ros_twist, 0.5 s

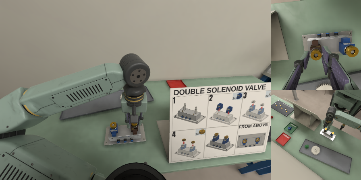R 473 8 104, 0 0 -100, -1 100 0, 33. Base. Camera 241 1 473, 77 1 -64, 1 -100 0

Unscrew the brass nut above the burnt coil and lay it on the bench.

twist: {linear: {x: -0.001, y: 0.001, z: 0.000}, angular: {x: -0.01, y: 0.00, z: -0.34}}
gripper: {position: 0.022}
cmd_vel: {linear: {x: 0.000, y: 0.000}, angular: {z: 0.000}}
